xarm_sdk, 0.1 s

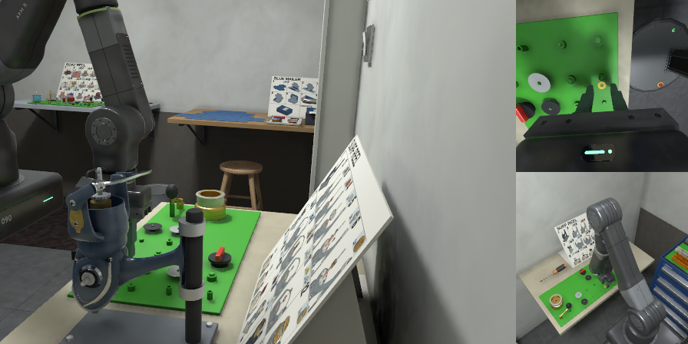R 403 -82 28, 0 0 -100, -100 -1 0, 31. Base. Camera 747 -768 373, -13 96 -25, 99 15 5
arm.set_servo_cartesian([403.4, -81.5, 28.0, 180.0, 0.1, -89.5])
arm.set_gripper_position(237)
base.move(0.0, 0.0, 0.0)

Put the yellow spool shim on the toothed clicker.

arm.set_servo_cartesian([403.4, -81.1, 21.8, 179.9, 0.1, -89.5])
base.move(-0.1, 0.0, 0.0)
